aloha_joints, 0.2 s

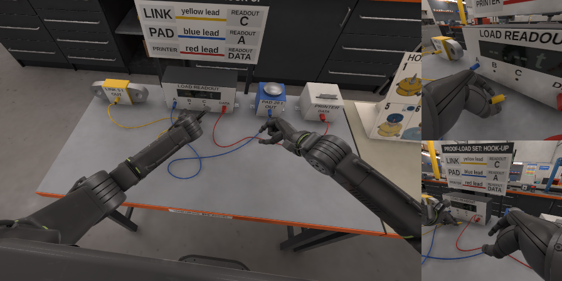R joints 21 48 -43 117 30 -38 68, 499 -103 987, 14 62 -77, 98 0 18, 11, tips 12 22 105, 13 56 106, 6 36 62, -8 34 55, -18 33 50. L joints 31 17 -46 74 -12 -59 117, 639 127 870, 49 -36 -79, -59 -81 1, 11, tips 12 -23 104, 12 -56 105, 6 -36 62, -8 -34 56, -18 -33 50. Torso joints 829. Base. Head 7 56. Camera 125 8 1487, 56 7 -83, 12 -99 0
[0.542, 0.289, -0.808, 1.299, -0.204, -1.026, 2.047, 0.13, 0.012, -0.023, 0.104, 0.012, -0.056, 0.105, 0.006, -0.036, 0.062, -0.008, -0.034, 0.056, -0.018, -0.033, 0.050, 0.369, 0.842, -0.757, 2.049, 0.518, -0.672, 1.183, 0.14, 0.012, 0.022, 0.105, 0.013, 0.056, 0.106, 0.006, 0.036, 0.062, -0.008, 0.034, 0.055, -0.018, 0.033, 0.050, 0.829, 0.000, 0.000, 0.000, 0.119, 0.970]

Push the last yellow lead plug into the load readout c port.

[0.554, 0.271, -0.807, 1.239, -0.214, -0.988, 2.054, 0.14, 0.012, -0.023, 0.104, 0.012, -0.056, 0.105, 0.005, -0.037, 0.062, -0.008, -0.034, 0.055, -0.018, -0.033, 0.050, 0.369, 0.843, -0.757, 2.049, 0.519, -0.671, 1.183, 0.14, 0.012, 0.022, 0.105, 0.013, 0.056, 0.106, 0.005, 0.036, 0.062, -0.008, 0.034, 0.055, -0.018, 0.033, 0.050, 0.829, 0.000, 0.000, 0.000, 0.119, 0.970]
